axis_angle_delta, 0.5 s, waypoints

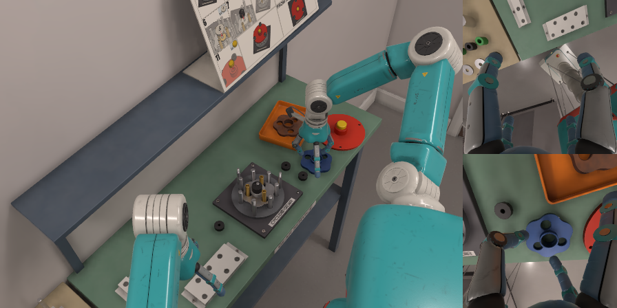R 256 -560 59, 0 1 -100, -95 -30 0, 47, tips 0 -30 123, 96 0 109, 0 30 123, -96 0 109. L 418 17 323, 0 0 -100, 0 -100 0, 126, tips 0 73 123, 73 0 123, 0 -73 123, -73 0 123. Camera 197 328 1100, 21 -61 -77, -96 -27 -5

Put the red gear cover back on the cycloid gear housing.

right position: -1.4 -1.2 -2.0; rotation: -0.12 0.09 -0.99 3.5; thumb: 0.0 0.0 0.0; index: 0.0 0.0 0.0; middle: 0.0 0.0 0.0; ring: 0.0 0.0 0.0
left position: 0.1 -0.1 0.0; rotation: 0.06 0.30 -0.95 0.1
